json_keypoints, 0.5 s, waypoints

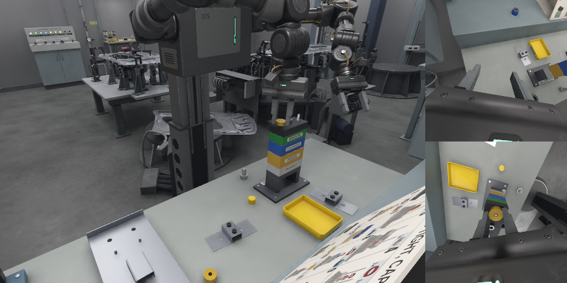R 530 -113 251, 0 0 -100, -90 -44 0, 27. L 581 236 218, 62 -36 -70, -50 -86 0, 66. Base. Camera 952 -682 528, -71 54 -45, 61 79 -2
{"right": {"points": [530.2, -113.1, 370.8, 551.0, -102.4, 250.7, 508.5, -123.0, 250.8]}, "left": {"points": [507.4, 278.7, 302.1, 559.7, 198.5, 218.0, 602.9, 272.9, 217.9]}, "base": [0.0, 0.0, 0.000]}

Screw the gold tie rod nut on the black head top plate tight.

{"right": {"points": [531.0, -114.9, 370.6, 544.5, -127.3, 250.7, 518.4, -102.2, 250.6]}, "left": {"points": [508.1, 278.1, 301.8, 560.2, 197.9, 217.6, 603.6, 272.2, 217.6]}}
